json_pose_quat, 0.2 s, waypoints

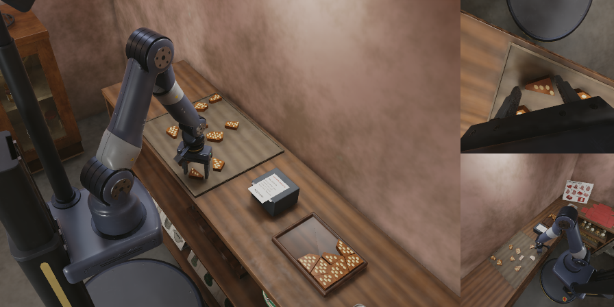R 369 110 36, 0 0 -100, -72 70 0, 67. Base. Camera -34 -854 1130, 35 63 -69, 87 -49 0
{"arm": {"position": [0.369, 0.110, 0.036], "rotation": [0.003, 0.389, -0.921, 0.000], "gripper": 0.067}, "base": [0.000, 0.000, 0.000]}

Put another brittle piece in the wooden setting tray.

{"arm": {"position": [0.368, 0.111, 0.032]}}
